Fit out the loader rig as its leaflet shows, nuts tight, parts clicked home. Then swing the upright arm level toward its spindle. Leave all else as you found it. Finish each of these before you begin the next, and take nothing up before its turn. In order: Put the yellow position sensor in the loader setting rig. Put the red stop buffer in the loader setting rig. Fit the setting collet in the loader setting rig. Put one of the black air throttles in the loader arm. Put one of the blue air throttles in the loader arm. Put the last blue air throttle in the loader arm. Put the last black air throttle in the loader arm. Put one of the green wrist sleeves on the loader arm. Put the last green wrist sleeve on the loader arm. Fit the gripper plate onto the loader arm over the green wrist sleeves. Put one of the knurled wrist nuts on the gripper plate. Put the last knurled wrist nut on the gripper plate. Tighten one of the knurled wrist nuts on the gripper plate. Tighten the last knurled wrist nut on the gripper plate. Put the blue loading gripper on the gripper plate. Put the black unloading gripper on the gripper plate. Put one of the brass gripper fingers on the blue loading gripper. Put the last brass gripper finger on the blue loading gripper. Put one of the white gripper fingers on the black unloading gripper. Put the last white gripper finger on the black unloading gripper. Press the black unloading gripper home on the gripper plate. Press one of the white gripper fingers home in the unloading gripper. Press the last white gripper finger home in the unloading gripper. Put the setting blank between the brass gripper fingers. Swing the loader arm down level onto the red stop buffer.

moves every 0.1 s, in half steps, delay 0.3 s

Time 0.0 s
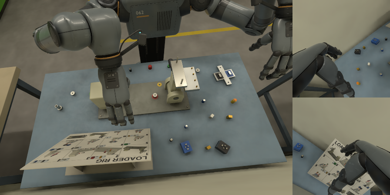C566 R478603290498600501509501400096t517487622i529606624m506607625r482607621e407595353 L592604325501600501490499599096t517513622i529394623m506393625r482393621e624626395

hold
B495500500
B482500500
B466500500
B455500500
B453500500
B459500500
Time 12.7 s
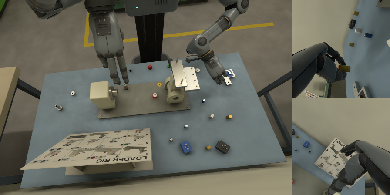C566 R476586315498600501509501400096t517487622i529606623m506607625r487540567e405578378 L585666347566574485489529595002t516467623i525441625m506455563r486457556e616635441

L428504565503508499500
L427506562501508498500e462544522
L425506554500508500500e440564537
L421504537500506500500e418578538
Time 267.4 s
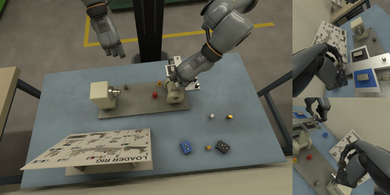C566 R467607343498600500535501406009t517528607i525563608m506545564r487542557e398521419 L529620318501600499589499546009t518472607i525437609m506455563r486457556e597592401

hold
L499502502
L499500502
hold
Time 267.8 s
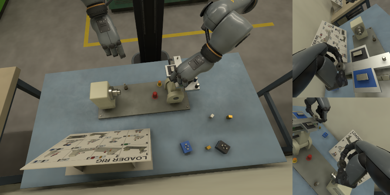C566 R467607343498600500535501406009t517528607i525563608m506545564r487542557e398521419 L529621318501600499589499546009t518472607i525437609m506455563r486457556e597592401

hold
hold
L499502502
hold
hold
hold
hold
hold
hold
Lt500497499
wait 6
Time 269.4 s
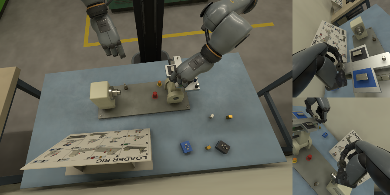C566 R467607343498600500535501406009t517528607i525563608m506545564r487542557e398521419 L529621318501600499589499546009t517472607i525437609m506455563r486457556e597592401

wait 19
L499500502500506500500
L499500502500518500500
L500500500500528500500
L500500500500532500500
L500500500500532500500
L500500500500530500500
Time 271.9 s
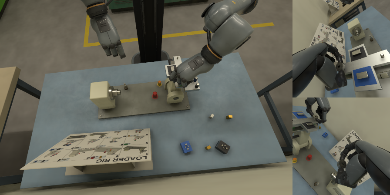C566 R467607343498600500534501406009t517528607i525563608m506545564r487542557e398521419 L529621318501600499594499535009t517472607i525437609m506455563r486457556e596592400

L502500501500530500500
L502502501500530500500
L502500501500530500500
L500500500500530500500
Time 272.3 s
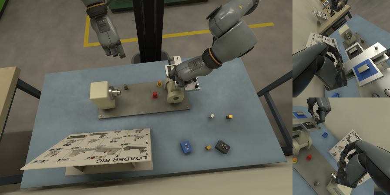C566 R466607343498600500534501406009t517528607i525563608m506545564r487542557e398521419 L528621318501600499599499513009t517472607i525437609m506455563r486457556e592590396

L500502500500530500500
L502502501500532500500
L501500503501532498500
L499502502501530498500
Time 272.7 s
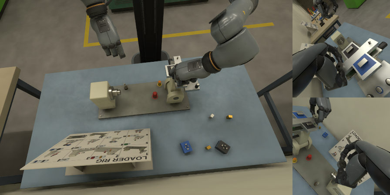C566 R466607343498600500534500406009t517528607i525563608m506545564r487542557e398521419 L528621318500600499600500493009t517472607i525437609m506455563r486457556e588588393

L500502500500530500500
L502500501498530499500
L501500503498530499500
L499502502500530500500
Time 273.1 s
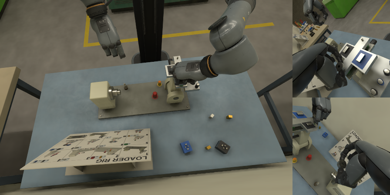C566 R466607343498600500534501406009t517528607i525563608m506545564r487542557e398521419 L528621318500600499594500467009t517472607i525437609m506455563r486457556e580584388

L499502502500524500500
hold
hold
L500500500500500500500
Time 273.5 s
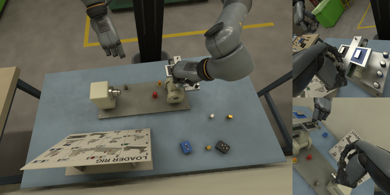C566 R466608343498600500534501406009t517528607i525563608m506545564r487542557e398521419 L528621319500600499585499447009t517472607i525437608m506455563r486457556e574581385

hold
hold
Lt500499499i500503499
Lt499500500i500501500
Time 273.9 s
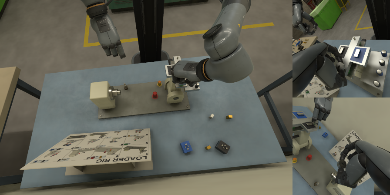C566 R466607343498600500535501406009t517528607i525563608m506545564r487542557e398521419 L528621319500600499584499446009t517472607i525437608m506455563r486457556e574581385

Lt500501500i500499500
Lt500502500i500498500
L500500500t500503500
Lt500503501i500497500
Lt500502500
Li500498500m500501502r500501502
Li500499500m500501507r500501505
Li500499500m500502507r500502506
Lm500501507r500502506
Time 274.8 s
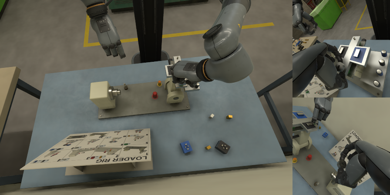C566 R467607343498600500535501406009t517528607i525563608m506545564r487542557e398521419 L528621319500600499584499447016t517476607i526433609m506455563r486458557e574581385

Lt501500500m500500505r500501505
Lm500499504
Lr500500502
Lr500500501
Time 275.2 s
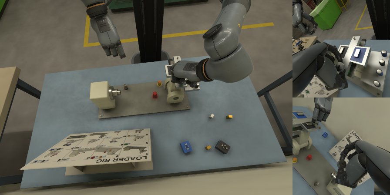C566 R467607343498600500535501406009t517528607i525563608m506545564r487542557e398521419 L528621319500600499584499447015t517476607i526432609m506457572r487460564e574581385

Lm500500501
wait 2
L500500500500488500500
L502500501500468500500
L503500502500454500500
L503500502500450500500
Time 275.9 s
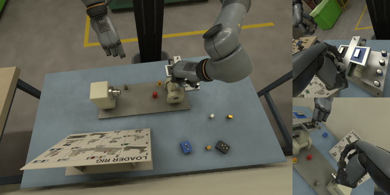C566 R466607343498600500534501406009t517528607i525563608m506545564r487542557e398521419 L527621318500600499586499449016t518476607i526432609m506456575r487460566e575581386

L503500502500446500500
L501498503499444502500
L501500503499442502500
L501500503500442500500
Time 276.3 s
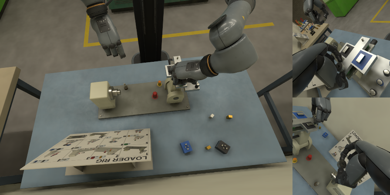C566 R467607343498600500535501406009t517528607i525563608m506545564r487542557e398521419 L528621319501600499598499479016t518476607i526432609m506456575r487460566e583586390

L502500501500440500500
L502500501499438502500
L499500502499438502500
L499500502500440500500
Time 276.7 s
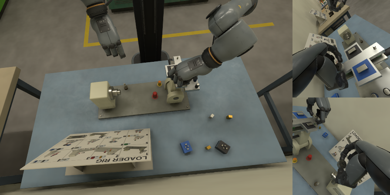C566 R467607343498600500535501406009t517528607i525563608m506545564r487542557e398521419 L529621319502600499596498528016t518476607i526432609m506456575r487460566e594592399

L500500500500440500500
L498500499500440500500
L498502499500438500500
L499500502500438500500
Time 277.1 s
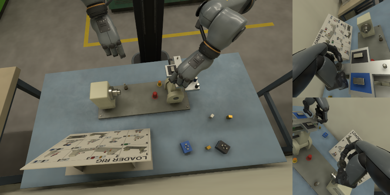C566 R467607343498600500535501406009t517528607i525563608m506545564r487542557e398521419 L529621319502600500573499568016t518476607i526432609m506456575r487460566e599596404

L499500502500438500500
L500500500500438500500
L500502500500438500500
L498502499500440500500
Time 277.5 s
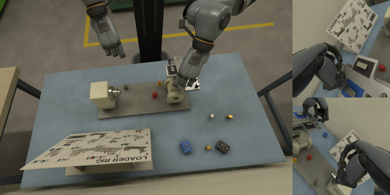C566 R467607343498600500535501406009t517528607i525563608m506545564r487542557e398521419 L529621319501600501535499594016t518476607i526432609m506456575r487460566e597599405

L498500499500438500500
L499500502501438498500
L500500500501438498500
L500500500501438498500
